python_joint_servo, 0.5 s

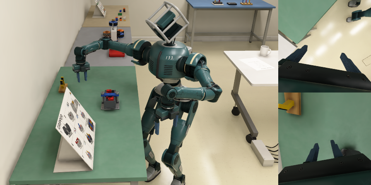R joints 87 91 -82 103 -88 95 125, 362 -492 136, 0 1 -100, -92 39 0, 40. L joints 85 45 -69 73 -99 106 -80, 551 325 174, 0 0 -100, -96 28 0, 110. Torso joints 359. Base. Camera 1655 977 1046, -71 -53 -46, -60 80 1
right.servo_j([1.525, 1.583, -1.432, 1.803, -1.540, 1.661, 2.190])
right.gripper.move(0.040)
left.servo_j([1.487, 0.785, -1.199, 1.273, -1.719, 1.850, -1.396])
left.gripper.move(0.110)
torso.move(0.359)
base.move(0.000, 0.000, 0.000)

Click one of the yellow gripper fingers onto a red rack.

right.servo_j([1.477, 1.564, -1.380, 1.302, -1.596, 1.662, 1.975])
